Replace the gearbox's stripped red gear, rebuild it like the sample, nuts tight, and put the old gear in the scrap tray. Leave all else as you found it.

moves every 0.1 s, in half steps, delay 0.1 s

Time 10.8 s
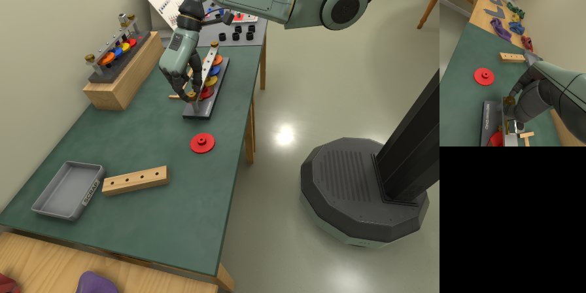C551 R463598381500600500435500424011t521534648i521575650m508554576r486552568e563560400

R500498500500466500500
R499500502501464498500
R500500500500506500500
hold
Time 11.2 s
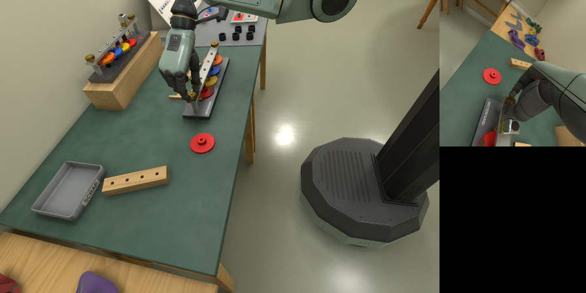C551 R463598380501600501453502412011t522534649i521575650m508554576r486552568e557555401

hold
hold
hold
Rt500508498i501492498
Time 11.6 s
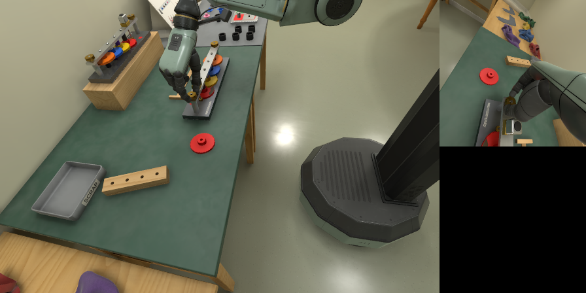C551 R463598380500600501446501416011t520534649i521575650m508554576r486552568e559557400

Rt499503499i500497499
Rt500499500i500501500
hold
Rt500499500i500501500
Ri500501500
Rt499497500i499503500
Rt499495500i499505500m500499504r500499503
Rt499495499m500499507r500499506
